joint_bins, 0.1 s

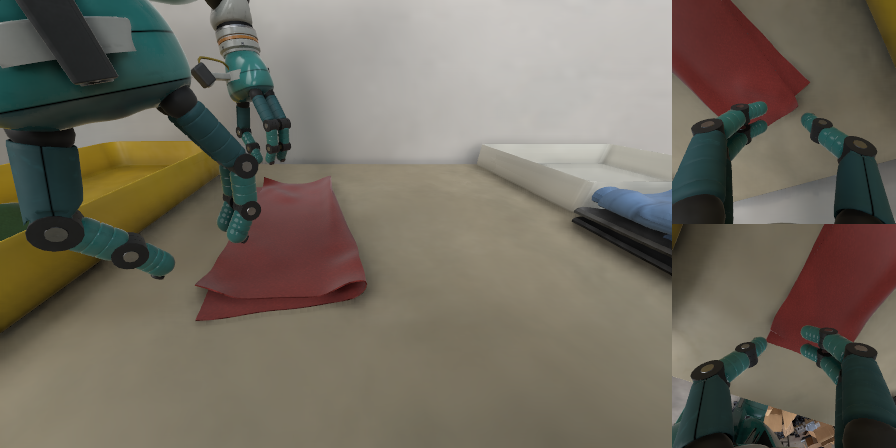R joints 126 15 -85 102 91 -89 161, 339 107 59, 14 -14 -98, 66 -73 20, 37, tips 0 -28 145, 12 27 147, -12 26 147. L joints 105 45 -67 62 97 -92 -89, 613 124 61, -13 -15 -98, 63 76 -20, 37, tips 0 28 146, 12 -26 147, -12 -26 146. Torso joints 384. Base. Head 0 29. Camera 186 0 154, 88 0 -48, 0 -100 0

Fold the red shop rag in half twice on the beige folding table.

123 133 128 129 126 134 124 75 128 128 128 128 128 128 128 128 128 127 128 125 136 121 131 135 76 128 128 128 128 128 128 128 128 128 128 128 128 128 128 128
